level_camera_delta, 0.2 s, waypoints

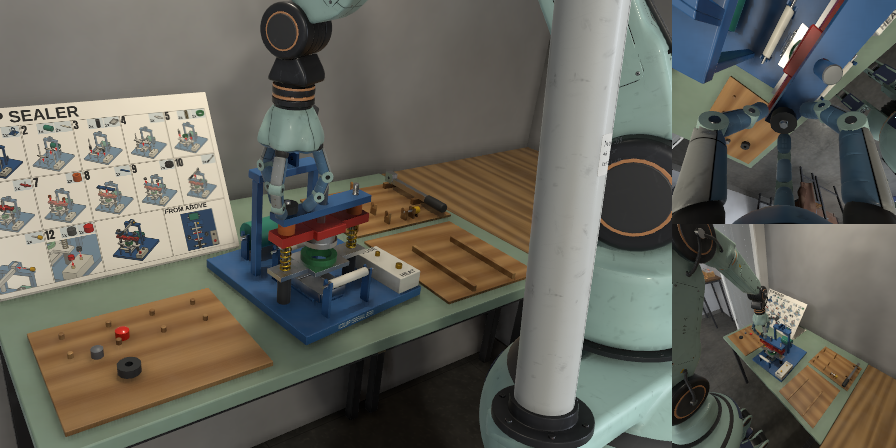R -43 378 865, 0 100 0, 70 0 -71, 42, tips 0 -29 147, 25 15 146, -25 15 147. Base. Camera 571, 3 43 90, 100 -7 0

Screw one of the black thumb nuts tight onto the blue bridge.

R500500500500500500491t500505500i496498500m504497500 B500500500
